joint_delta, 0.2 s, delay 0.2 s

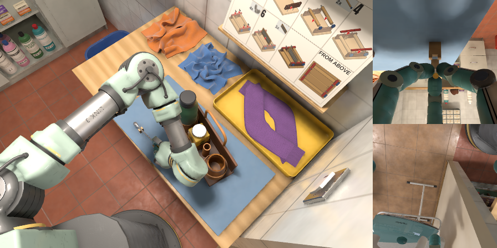R joints 93 76 -76 116 -130 133 83, 381 -410 283, 0 0 -100, 0 100 0, 142, tips 0 -82 147, 71 41 147, -71 41 147. L joints 86 36 -126 115 -143 125 -89, 336 339 66, -26 65 -71, -67 -65 -35, 5, tips 0 11 146, 8 -5 146, -10 -6 146. Torso joints 427. Base. Camera 331 43 891, 14 38 -92, 93 -36 0

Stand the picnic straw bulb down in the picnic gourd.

R497501500501501496503500 L600613495608492527447495t500496498i496504498m504502499 T502 B500500500
